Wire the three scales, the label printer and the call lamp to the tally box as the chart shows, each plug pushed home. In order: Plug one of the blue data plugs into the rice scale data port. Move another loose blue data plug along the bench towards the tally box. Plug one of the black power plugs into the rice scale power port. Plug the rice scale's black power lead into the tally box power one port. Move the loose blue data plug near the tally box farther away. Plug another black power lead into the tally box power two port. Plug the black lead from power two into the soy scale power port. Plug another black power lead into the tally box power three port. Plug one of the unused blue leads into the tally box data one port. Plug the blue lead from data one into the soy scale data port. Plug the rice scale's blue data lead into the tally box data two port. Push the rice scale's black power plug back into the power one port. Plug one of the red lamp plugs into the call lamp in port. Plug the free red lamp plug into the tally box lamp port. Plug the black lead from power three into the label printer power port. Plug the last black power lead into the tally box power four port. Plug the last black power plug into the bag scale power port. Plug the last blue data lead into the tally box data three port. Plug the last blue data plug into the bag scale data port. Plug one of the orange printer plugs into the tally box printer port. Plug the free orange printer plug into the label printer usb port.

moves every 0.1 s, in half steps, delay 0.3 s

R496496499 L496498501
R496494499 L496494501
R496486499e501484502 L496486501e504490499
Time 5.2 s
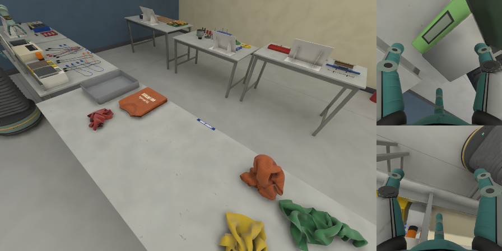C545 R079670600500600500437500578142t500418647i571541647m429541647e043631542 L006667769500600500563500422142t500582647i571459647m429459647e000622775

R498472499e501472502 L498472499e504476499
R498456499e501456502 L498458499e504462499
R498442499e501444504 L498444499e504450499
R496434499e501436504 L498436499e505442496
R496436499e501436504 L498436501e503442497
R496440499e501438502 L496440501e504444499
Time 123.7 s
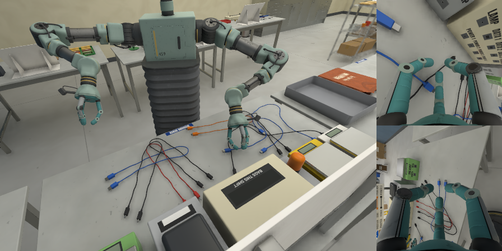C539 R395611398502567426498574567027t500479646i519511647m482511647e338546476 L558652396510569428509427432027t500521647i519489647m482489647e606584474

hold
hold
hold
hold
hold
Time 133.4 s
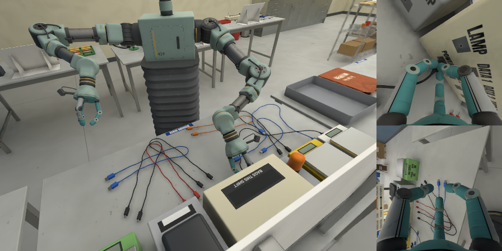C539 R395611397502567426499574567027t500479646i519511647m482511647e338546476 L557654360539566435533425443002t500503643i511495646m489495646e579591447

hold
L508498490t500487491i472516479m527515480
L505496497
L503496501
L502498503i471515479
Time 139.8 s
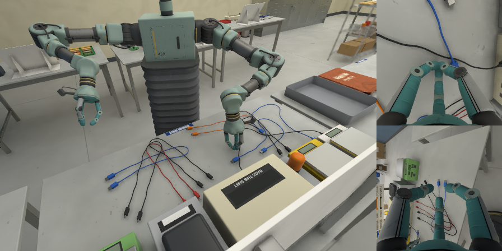C539 R395611397502567426499574567027t500479646i519511647m482511647e338546476 L552658402517597481563474427000t500504648i506496648m495495648e596583459

L439498518500452500500t500486491i482511488m518511488
L439502520500452500500t500485492i481511488m519511488
L444508529500452500500t500485492i482511488m518511488
L452514536500452500500t500484491i480512486m520512486
L466520546500450500500t500487492i483510489m516510489
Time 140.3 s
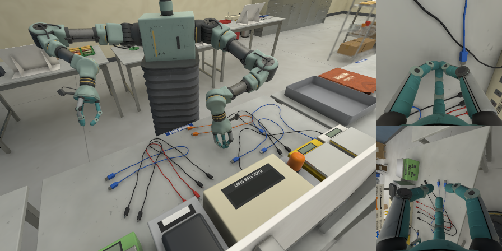C539 R395611397502567426498574567027t500479646i519511647m482511647e338546476 L540657404522597487583475451000t500506647i506496648m494496648e586583449

L476524553500450500500t500487493i484509490
L487524555500454500500i483510489m517510489
L494522551500460500500t500485492i482511488m518511488
L500514539500470500500t500486492i483510488m517510488
L501508523i483510489m516510489
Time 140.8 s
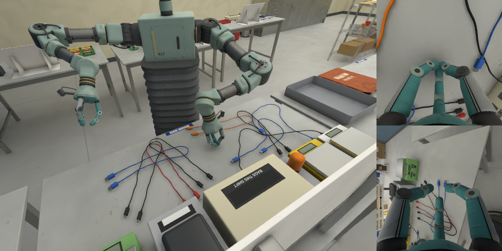C539 R395611397502567426499574567027t500479646i519511647m482511647e338546476 L531661412525597495595474481000t500506647i506497648m494496648e579585444

hold
Li482510488m518510488
hold
hold
hold
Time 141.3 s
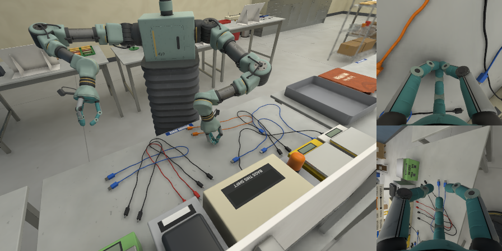C539 R395611397502567426499574567027t500479646i519511647m482511647e338546476 L531663417526597499597474496000t500506648i506497647m494497648e578586444

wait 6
Lt500486492i484509489m517509489
Lt500495495i492504493m508504493
Lt500508498i505497498m495497498
Lt500514499i512493499m488493499
Lt500513500m488493500
Li511493502m489493502
Li508495502m492495502
Li507495502m493495502
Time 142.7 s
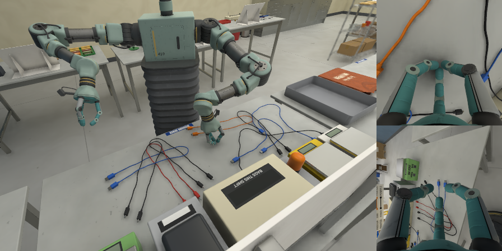C539 R395611397502567426499574567027t500479646i519511647m482511647e338546476 L531664418526597499597474496011t500516646i511494645m489494645e578586444

L501498502i507495502
L501496502m494496502
L498488501m495496502
L496476501
L490458500
